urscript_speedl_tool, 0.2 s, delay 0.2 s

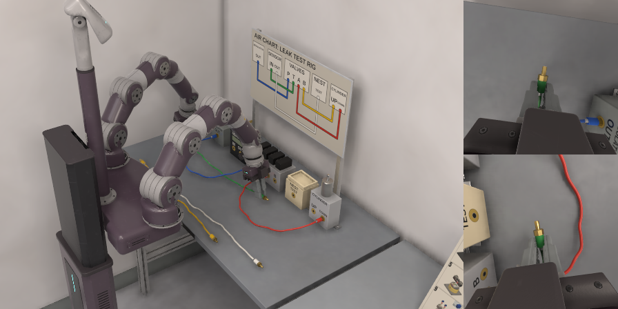R 112 1374 1821, 18 97 -19, -74 1 -68, 13. L -197 1372 2246, -13 96 23, 86 -1 51, 13. Base. Camera 1438, 0 55 83, 100 0 0

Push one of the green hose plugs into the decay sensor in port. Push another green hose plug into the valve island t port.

speedl(in_tool([-0.042, -0.061, -0.084, 0.14, 0.01, -0.65]), a=5) # right
rq_move(255) # right
speedl(in_tool([-0.058, 0.070, -0.089, -0.15, 0.00, 0.69]), a=5) # left
rq_move(255) # left
set_base([0.000, 0.000, 0.00])
